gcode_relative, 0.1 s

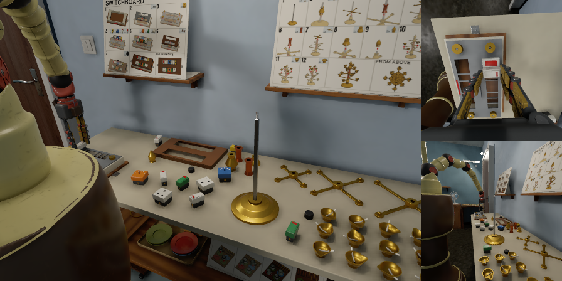R 610 394 84, -1 0 -100, 98 -17 -1, 44. Base. Camera -246 -476 593, 85 28 -45, 28 -96 -5

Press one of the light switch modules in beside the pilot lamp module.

G91 G1 X-0.4 Y0.3 Z-5.8 A0.0 B0.0 C0.0 S35.1
